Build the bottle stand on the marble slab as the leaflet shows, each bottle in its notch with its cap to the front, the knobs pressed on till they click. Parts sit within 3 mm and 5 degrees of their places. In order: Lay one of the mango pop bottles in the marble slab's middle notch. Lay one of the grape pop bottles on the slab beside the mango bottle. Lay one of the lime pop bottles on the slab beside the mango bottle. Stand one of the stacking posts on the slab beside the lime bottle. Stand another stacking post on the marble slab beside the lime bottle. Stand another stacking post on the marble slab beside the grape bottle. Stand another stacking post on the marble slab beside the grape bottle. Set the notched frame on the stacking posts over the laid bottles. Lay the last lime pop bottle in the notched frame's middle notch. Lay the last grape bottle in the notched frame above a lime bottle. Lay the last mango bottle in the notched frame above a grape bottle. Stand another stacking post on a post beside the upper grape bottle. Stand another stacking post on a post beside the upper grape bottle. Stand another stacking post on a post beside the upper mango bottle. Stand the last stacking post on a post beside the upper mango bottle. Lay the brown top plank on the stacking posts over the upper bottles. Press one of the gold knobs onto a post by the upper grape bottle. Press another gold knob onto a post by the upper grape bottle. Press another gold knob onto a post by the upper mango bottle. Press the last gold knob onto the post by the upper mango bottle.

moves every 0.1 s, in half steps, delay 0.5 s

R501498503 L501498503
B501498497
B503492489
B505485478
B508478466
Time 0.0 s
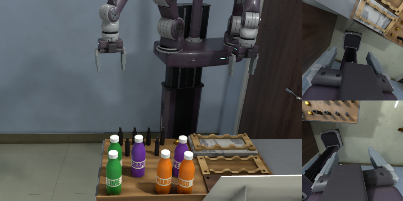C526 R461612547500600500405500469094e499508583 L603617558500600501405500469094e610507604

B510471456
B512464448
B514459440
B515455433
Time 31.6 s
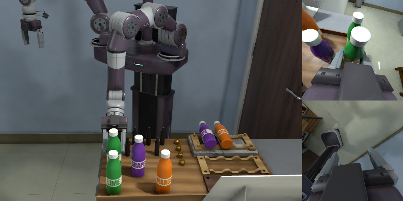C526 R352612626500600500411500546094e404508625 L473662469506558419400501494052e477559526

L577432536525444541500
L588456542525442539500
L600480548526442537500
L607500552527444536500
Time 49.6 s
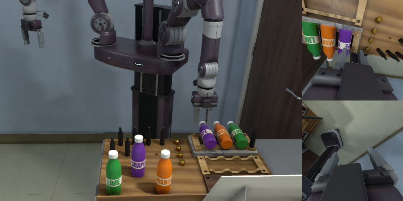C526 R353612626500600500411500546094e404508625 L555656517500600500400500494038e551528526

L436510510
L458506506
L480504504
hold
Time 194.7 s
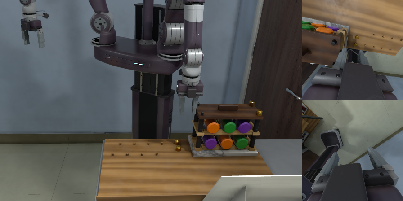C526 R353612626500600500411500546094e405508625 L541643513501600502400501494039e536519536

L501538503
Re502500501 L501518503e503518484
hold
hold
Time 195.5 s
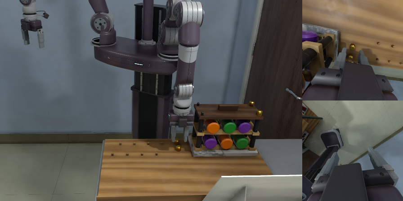C526 R353612626500600500411500546094e405509625 L535675512500600501400500493039e534546515

L501544503
L502536501
L502522501
L501510503
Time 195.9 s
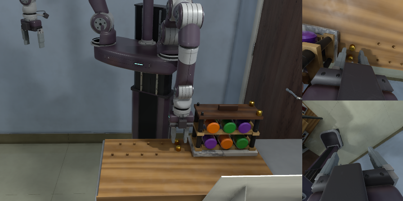C526 R353612626500600500411500546094e405509625 L535677512500600501400500493039e534548514

hold
hold
L501498503500500500461
hold
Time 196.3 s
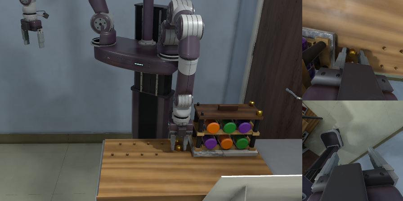C526 R353612626500600500411500546094e405509625 L535685512500600502400500494039e535557511

hold
hold
hold
hold
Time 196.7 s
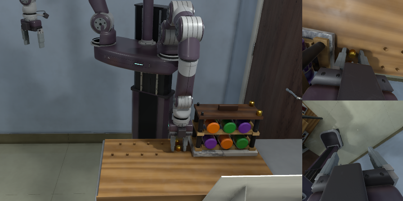C526 R353612626500600500411500546094e405509625 L535686512500600502400500494039e535558511

L502480501
L502462501
L501464503
L499478502
L499490502
L502496501
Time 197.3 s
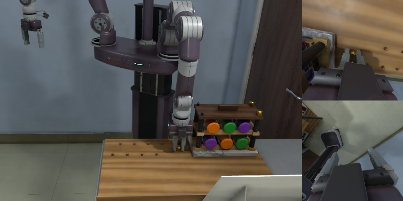C526 R353612626500600500411500546094e405509625 L535686512500600502400500494021e535558511

hold
hold
L499478502
L499456502
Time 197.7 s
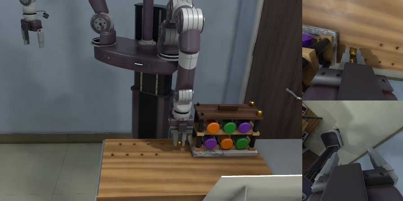C526 R353612626500600500411500546094e405509625 L535679512500600502400500494021e535551513

L501430503
Re500502500 L501416503500500500500e499418525
Re500504500 L501428504e498430514
Re502504501 L503450503e501450504
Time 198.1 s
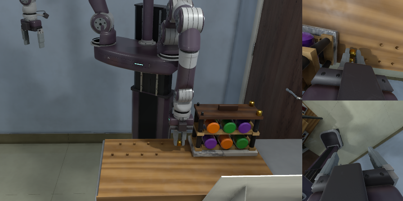C526 R353612626500600500411500546094e405509625 L535679512500600502400500494021e535551513

L504458501
L504460501
L501462503500500500500
L506464502
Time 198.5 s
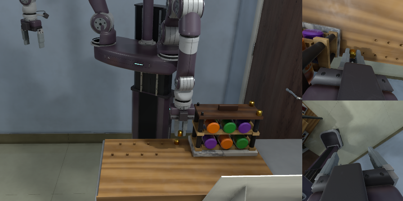C526 R353612626500600500411500546094e405509625 L535665512500600501400500494021e534537518

L513466500
L515468500
L513470500
L511470497
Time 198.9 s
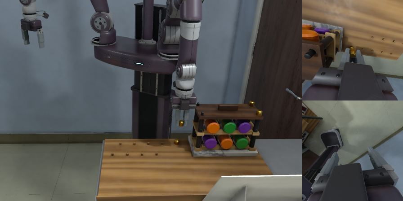C526 R353612626500600500411500546094e405509625 L536654512500600501400500494021e534527520

L518462495
L540446492
L558436489
L561446485501498498500
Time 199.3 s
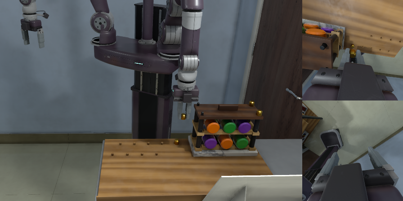C526 R353612626500600500411500546094e405509625 L537647512500600501400500494021e535520526

L555466486
Re492492500 L539492489e510498507
Re492494500 L523514493e516514488
L510526495
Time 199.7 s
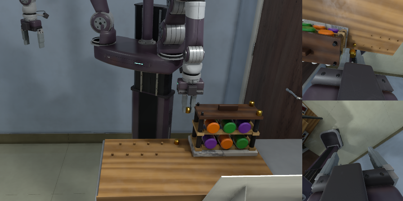C526 R352612626500600500411500546094e405509625 L542638510500600501400500494021e537514533

L503526497500500500500
L502514501
L501502503
hold
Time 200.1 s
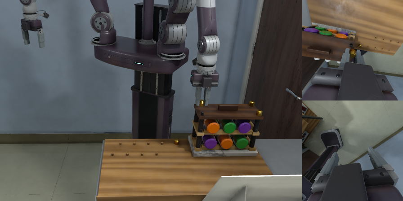C526 R353612626500600500411500546094e404508625 L553630508500600501400500493021e541511538

hold
L500500500
hold
L501502498
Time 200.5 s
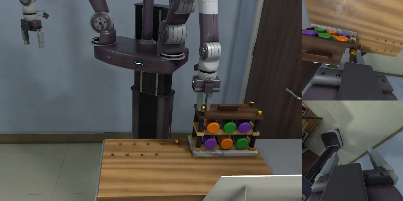C526 R353612626500600500411500546094e404508625 L555635507500600501400500493021e544514534

L500506500
L500508500
L500508500
L502508501
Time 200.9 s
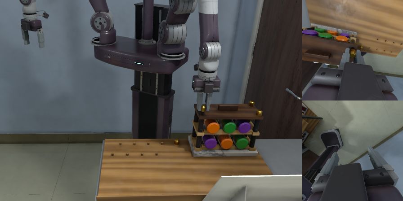C526 R353612626500600500411500546094e404508625 L554635507500600501400500493021e544514534

L501508503
L499508502
L499508502
L502508501
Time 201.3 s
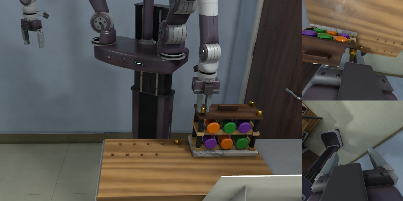C526 R353612626500600500411500546094e404508625 L554636507500600501400500493021e544515533

L502506501
L502506501500502500515
L500506500500502500511
hold
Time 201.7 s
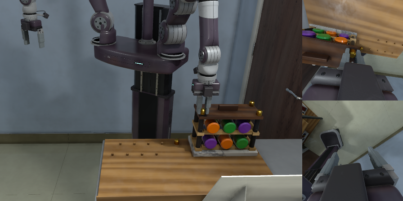C526 R353612626500600500411500546094e404508625 L554639506500600501400500493021e544516532

hold
L501498503
hold
hold
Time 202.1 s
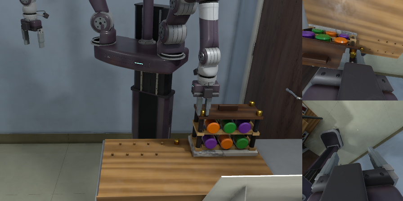C526 R353612626500600500411500546094e404508625 L554640506500600501400500494021e545517531

hold
L502480501
L499462502
L491460510
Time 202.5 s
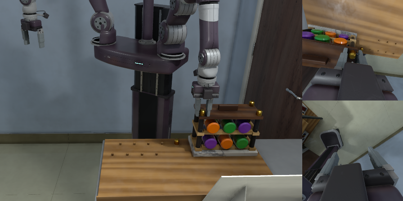C526 R353612626500600500411500546094e404508625 L554641506500600501400500494032e545518531

L481468519
L462488536
L443512549
L435536553
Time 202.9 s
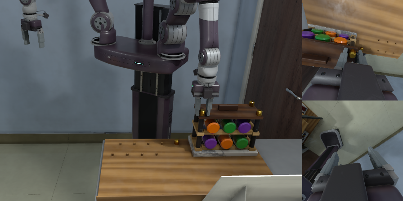C526 R353612626500600500411500546094e404508625 L554639506500600501400500494032e544516532

Re500498500 L438556550499498502507e474530475
Re500496500 L452574540e482554457
L468588530
L483596516
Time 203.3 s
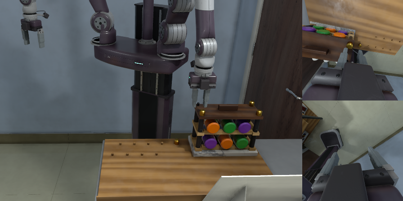C526 R353612626500600500411500546094e404508625 L550633511500600501400500494032e540511538

L494598505
L499590502
L501578503
L502558501
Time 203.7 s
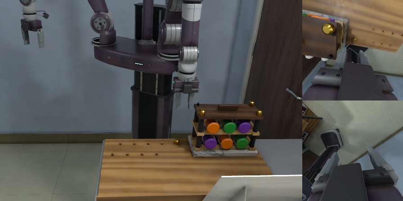C526 R353612626500600500411500546094e404508625 L537644521500600501400500493039e535517532

L502536501
L501516503
hold
hold
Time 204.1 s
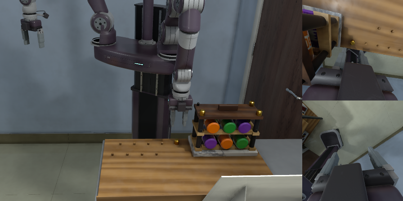C526 R353612626500600500411500546094e404508625 L534665524500600502400500493039e535538517

L502514501
L501528503
L503538503
L502542501
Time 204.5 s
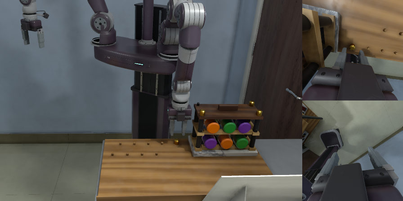C526 R353612626500600500411500546094e404508625 L534674524500600501400500493039e535547513

L502536501
L502524501
L502510501
hold
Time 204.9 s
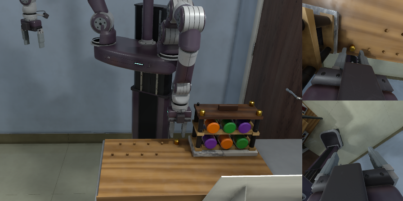C526 R353612626500600500411500546094e404508625 L534678524500600501400500493039e536551512

hold
L499498502500502500461
hold
L502500501500500500500
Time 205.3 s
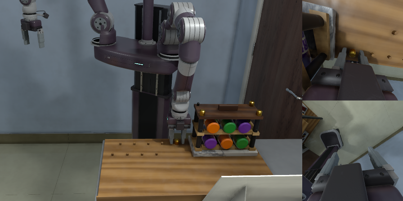C526 R353612626500600500411500546094e404508625 L534686524500600501400500493039e536559509

hold
hold
hold
hold
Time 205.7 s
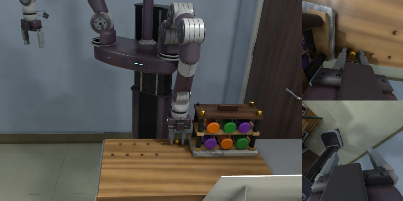C526 R353612626500600500411500546094e404508625 L534686524500600501400500494025e536559509

hold
L502500501
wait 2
L502480501
L502464501
L501466503
L501478503
L501488503
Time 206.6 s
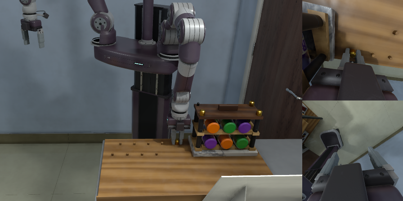C526 R353612626500600500411500546094e404508625 L534686524500600501400500494021e536559509

hold
hold
hold
L500480500
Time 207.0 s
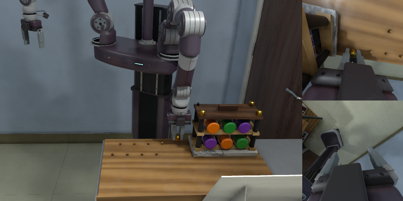C526 R353612626500600500411500546094e404508625 L534680524500600501400500494021e536554511

L500456500
L501430503
L501412504
L503404505
L505404504
